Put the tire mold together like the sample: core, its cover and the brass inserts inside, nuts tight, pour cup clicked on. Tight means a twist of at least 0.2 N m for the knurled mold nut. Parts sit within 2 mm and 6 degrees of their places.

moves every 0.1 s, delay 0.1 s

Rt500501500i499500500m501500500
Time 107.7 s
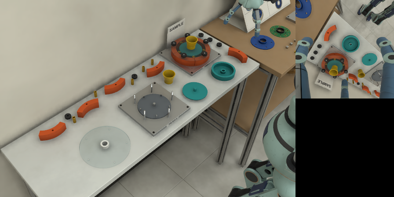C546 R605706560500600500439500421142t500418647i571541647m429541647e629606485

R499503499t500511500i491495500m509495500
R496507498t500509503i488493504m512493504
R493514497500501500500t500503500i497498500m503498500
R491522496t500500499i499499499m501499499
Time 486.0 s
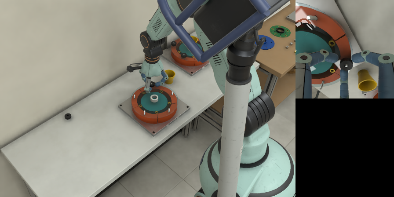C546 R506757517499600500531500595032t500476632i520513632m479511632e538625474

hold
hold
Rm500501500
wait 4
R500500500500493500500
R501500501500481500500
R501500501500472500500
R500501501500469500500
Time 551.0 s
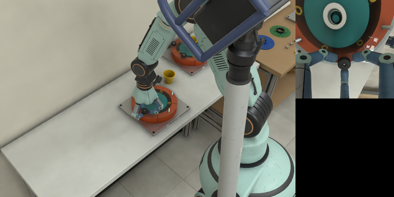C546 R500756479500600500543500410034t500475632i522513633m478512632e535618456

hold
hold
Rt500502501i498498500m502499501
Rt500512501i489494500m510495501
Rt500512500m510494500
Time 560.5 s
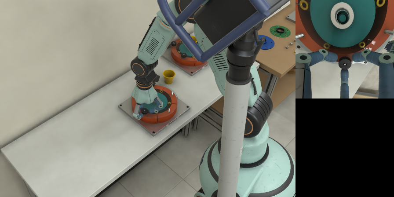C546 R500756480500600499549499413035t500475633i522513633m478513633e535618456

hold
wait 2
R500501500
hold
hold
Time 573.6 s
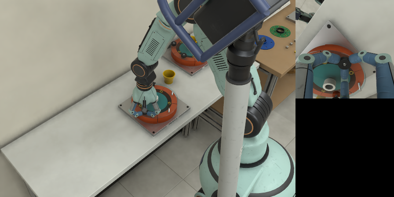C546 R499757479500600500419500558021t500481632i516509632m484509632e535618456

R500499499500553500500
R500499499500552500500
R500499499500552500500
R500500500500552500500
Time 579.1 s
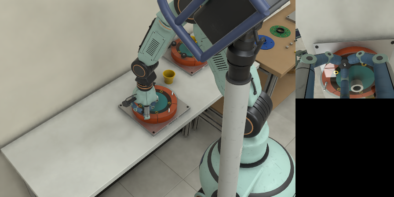C546 R500757479500600500483500599013t500485631i514507632m488507631e535618456

Rt500509495i485493490m513492491
Rt500511493i484492488m515491489
hold
R500499500500503500500m514491489
R500499500500508500500
R500499500500511500500
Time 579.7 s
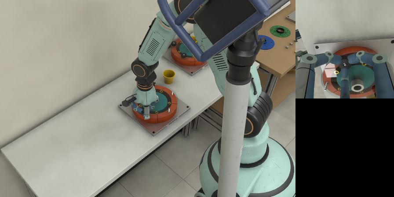C546 R500757479500600500486500599013t500486632i514506632m488508632e535618456

R500499500500512500500
R500499500500512500500
R499499500500512500500i482494488m512489489
R499499500500512500500
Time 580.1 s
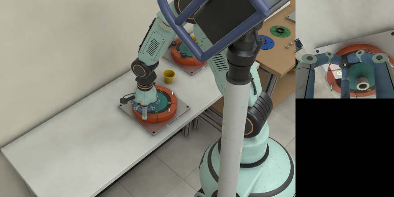C546 R500757479500600500503500600013t500486632i515505632m489509632e535618456

R499499500500512500500
R500499500500510500500
R500499500500507500500
R500499500500505500500t500510494m512488490
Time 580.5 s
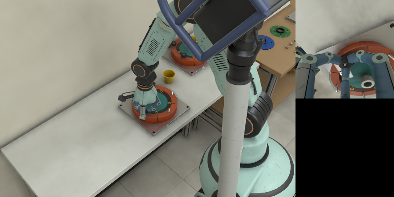C546 R500757479500600500517500598013t500486632i515505632m489509632e535618456

R500499500500505500500
R500499500500505500500
R499499500500504500500
R499499500500504500500
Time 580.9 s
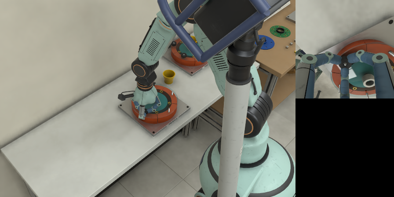C546 R500757479500600500525500597013t500485632i515505632m488507632e535618456

R500499500500505500500i481495487m512488488
R500499500500505500500
R500499500500504500500
R500499500500504500500
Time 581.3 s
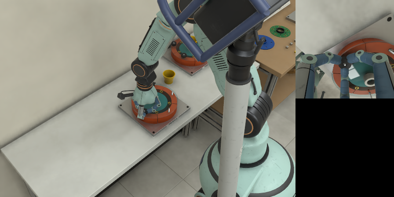C546 R500757479500600500531500595013t500485632i514505632m488507632e535618456

R500498500500505500500i481497488
R500498500500507500500
R500499500500509500500
R500499500500509500500
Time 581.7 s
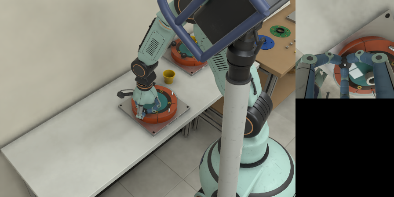C546 R500757479500600500539500592013t500486632i514504632m487507632e535618456

R500499500500507500500
R500499500500506500500
R500499500500505500500
R501499500500504500500
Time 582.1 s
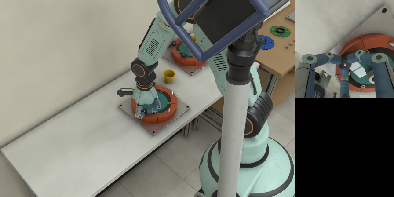C546 R499757479500600500547500588013t500486632i514504632m487507632e535618456

R501499500500505500500i481499488m513487488
R500499500500505500500
R500499500500504500500
R501499500500504500500
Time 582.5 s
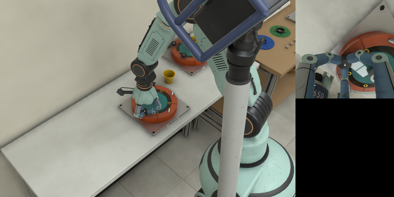C546 R499757479500600500552500585013t500486632i514504632m487507632e535618456

R501499500500505500500
R501499500500505500500
R501499500500505500500i480500488
R501499500500505500500
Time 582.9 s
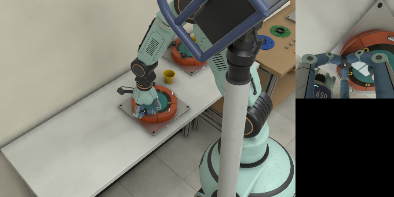C546 R500757479500600500557500582013t500486632i514504632m487507632e535618456

R501499500500505500500
R500499499500504500500
R500499499500504500500
R501499499500505500500
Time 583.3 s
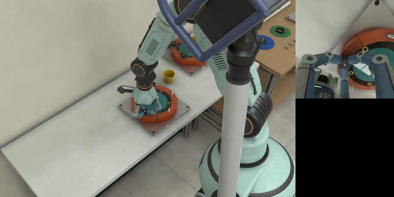C546 R500757479500600500562500579013t500486632i513508632m487507632e535618456

R501499499500505500500
R501499499500505500500i482495488m512487488
R500499499500505500500
R500499500500505500500
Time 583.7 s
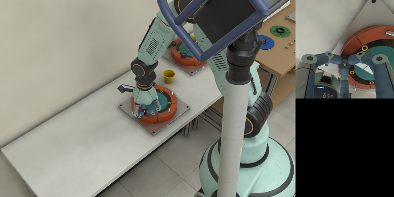C546 R500757479500600500567500575013t500485632i513508632m487507632e535618456

R500499500500504500500
R500499499500505500500
R500499500500505500500
R500499500500505500500i483494488
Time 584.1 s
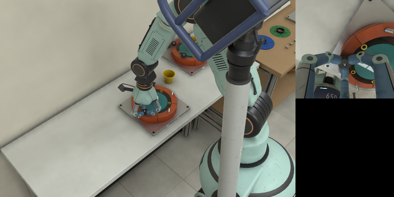C546 R500757479500600500571500570013t500485632i513508632m487507632e535618456

R500499499501505500500
R500499499501505500500
R500500500500505500500
R500500500500505500500
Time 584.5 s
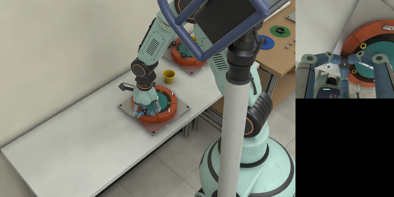C546 R500757479500600500575500566013t500485632i513507632m487507632e535618456

R500500499500504500500
R500500499500507500500
R500500500500510500500
R500499499500512500500
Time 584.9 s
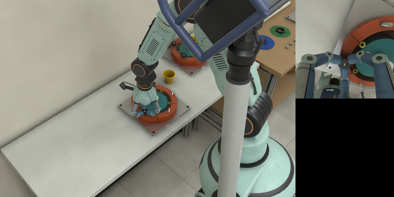C546 R500757479500600500580500560013t500485632i513507632m488507632e535618456

R500499499500513500500
R500500500500513500500
R499500500500513500500
R499500500500513500500
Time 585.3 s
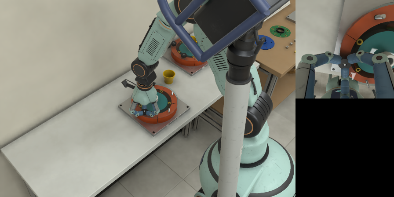C546 R500757479500600500589500545013t500485632i514506632m488508632e535618456

R500500500500513500500
R500500500500498500500i481497487m510484488
hold
hold
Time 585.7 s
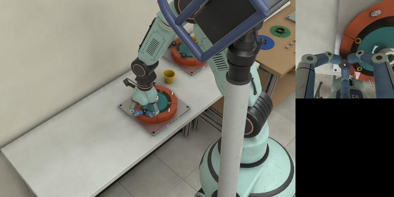C546 R500757479500600500591500540013t500485632i514506632m488508632e535618456

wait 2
Rt500508495i485498492m510491492
Rt500503499i495499498m503496498
Rt500499500i501500500m499500500
Rt500497500i502501500m497501500
Rt500495499i503503499m495501499
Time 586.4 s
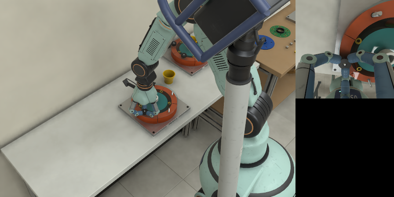C546 R500756479500600500591500541016t500484633i516506633m487509633e535618456

Rt500489499i508507499m490504499
Rt500491500i508508499m490504500
Rt500495500i505505500m494503501
Ri501502501m498501501
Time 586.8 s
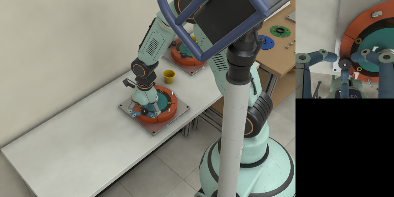C546 R500757479500600500592500540033t500475632i522511632m479512632e535618456

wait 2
R500498500
R500496500
R500492500500498500500
R500488500500496500500
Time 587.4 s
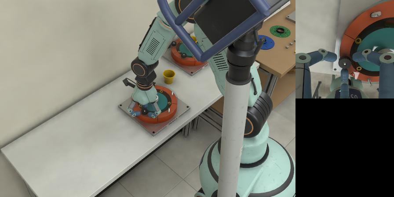C546 R500756479500600500592500540037t500474632i523513633m477513633e536617456

R500485501500491500500
R502484502500486500500
R502483504500484500500
R502484504500483499500
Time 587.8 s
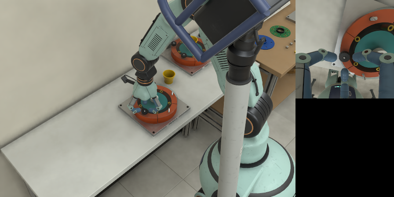C546 R500750480500600500586500552037t500474632i523513633m477513633e540614453

R502488504500484499500
R502492504500487500500
R502495502500493500500
hold
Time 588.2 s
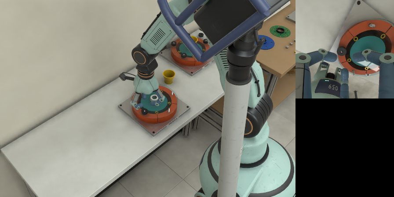C546 R501744481500600500571500570037t500474632i523513633m477513633e544612452

R500500500
hold
hold
B500497500
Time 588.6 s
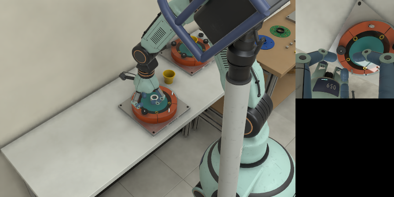C546 R501744482500600500570500571037t500474632i523513633m477513633e544612451

B499492500
B497486500
B496481499
B496476499
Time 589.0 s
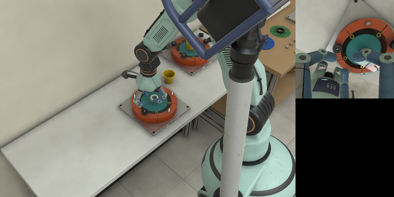C546 R504744484500600500570500571037t500474632i523513633m477513633e546612454

B496472499
B495469499
B495466499
B494464500
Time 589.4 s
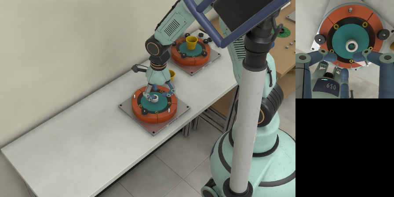C546 R513744493500600500570500571037t500474632i523513633m477513633e555612462

B494464500
B494465499
B495466499
B495468499
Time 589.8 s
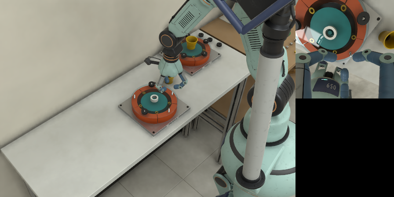C546 R525744504500600500571500571037t500474632i523513633m477513633e567612473

B495471499
B496475499
B497480500
B498485500
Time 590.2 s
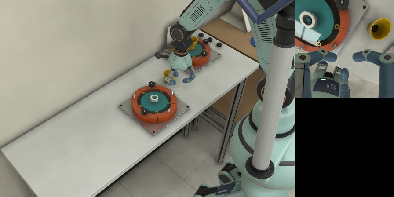C546 R535744513500600500571500571037t500474632i523513633m477513633e576612482

B498490500
hold
hold
hold
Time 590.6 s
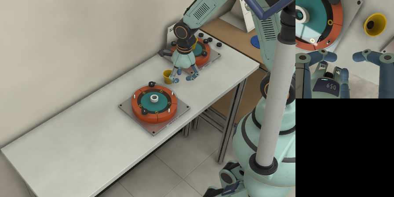C546 R537744515500600500571500571037t500474632i523513633m477513633e580612485

hold
hold
hold
hold
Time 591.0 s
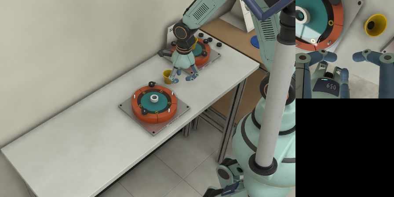C546 R537744515500600500571500571037t500474632i523513633m477513633e580612485

hold
R501500502500499500500t500499500i501500500m499501500
R502500503500497500500
R504500505500494500500
R506500506500491500500
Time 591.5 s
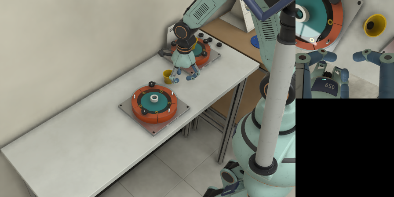C546 R537744516500600500568500573038t500473632i524513633m476514633e580612485

R508500509500488500500
R510499513500485500500
R512500516500483500500
R513500516500482500500
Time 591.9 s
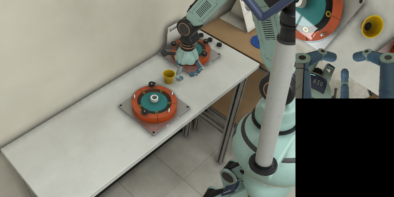C546 R541743521500600500553500585038t500473632i524513633m476514633e581612486

R513500515500482500500
R513499514500482500500
R513499515501481500500
R513498516501481500500
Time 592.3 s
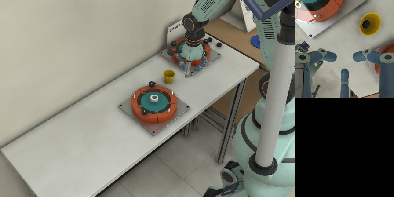C546 R547743527500600500527500596039t500473632i524513633m476514633e583612489

R513499516500481499500
R513499516500481499500
R513499516500481500500
R512499516500481500500
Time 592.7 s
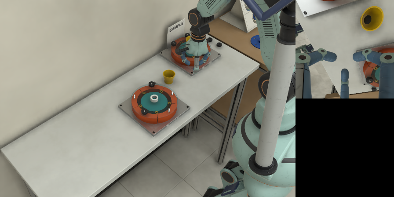C546 R553743534500600500499500600039t500473632i524513633m476514633e585612491

R513499515501481500500
R513498514501481500500
R513498514500481499500
R514499515500481499500
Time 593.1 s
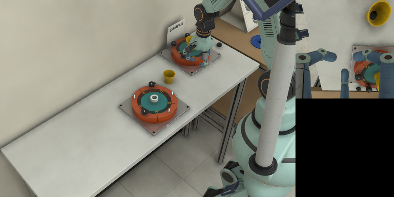C546 R558742540499600500474500597039t500473632i524513633m476514633e587612493

R514500516500481500500
R514501516500481500500
R513501516500482500500
R513501516501481500500
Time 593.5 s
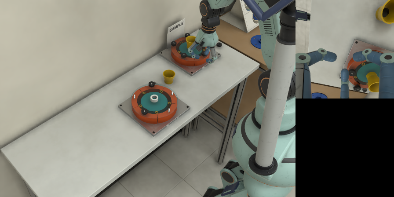C546 R564742547500600500444500583039t500473632i524513633m476514633e589613496

R512501516501481500500
R512502516500481499500
R513502518500481499500
R513502519500481500500
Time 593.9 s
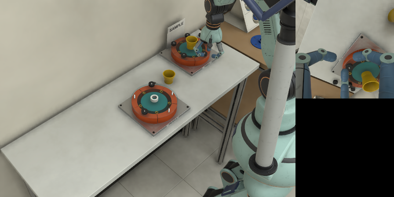C546 R570743555500600500423500564039t500473632i524513633m476514633e590614500

R512501519500482500500
R511501519501481500500
R510501519501481500500
R511502517500481500500
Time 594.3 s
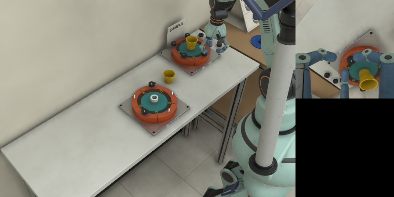C546 R575743563499600500408499540039t500473632i524513633m476514633e591617505

R511502517500481500500
R512501517501482500500
R512501518501481500500
R512501519500481499500
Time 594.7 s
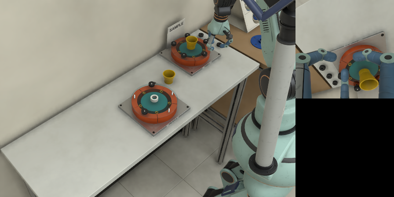C546 R580744570499600500401499512039t500473632i524513633m476514633e593619510

R512502518500481499500
R512502517501482500500
R512502517501482500500
R512503519500481500500
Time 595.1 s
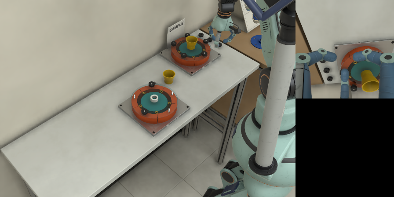C546 R585745578500600500401500484039t500473632i524513633m476514633e595622515

R512505519500481500500
R511507519500481500500
R509509519500481500500
R507510520501481500500
